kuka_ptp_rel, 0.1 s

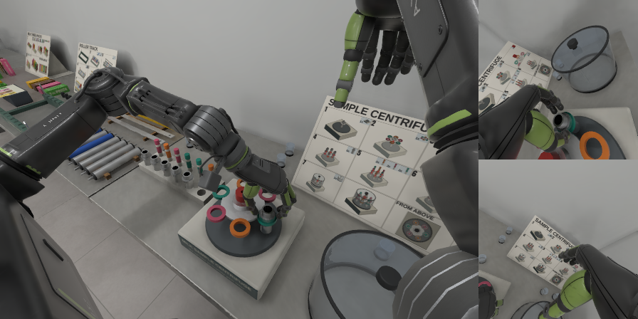R joints 131 34 -84 70 -89 99 -144, 520 -212 421, 0 0 -100, 100 0 0, 96, tips 15 -12 123, 21 106 124, 4 106 125, -13 107 122, -28 104 102. L joints 109 11 -93 99 83 -57 42, 432 -132 156, 3 -3 -100, -60 80 -4, 38, tips 15 -21 124, 24 -73 125, 6 -74 125, -10 -41 61, -22 -40 55. Torso joints 329. Base. Camera 164 -307 550, 57 54 -62, 67 -74 -3

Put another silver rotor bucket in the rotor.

L: PTP_REL {A1 0.07, A2 0.06, A3 0.08, A4 0.02, A5 0.10, A6 -0.07, A7 -0.05}
L: GRIP(35.8)
L: SET_ring({ring_x 0.1, ring_y 0.1, ring_z 1.3})
L: SET_little({little_x -0.1, little_y 0.2, little_z 1.2})
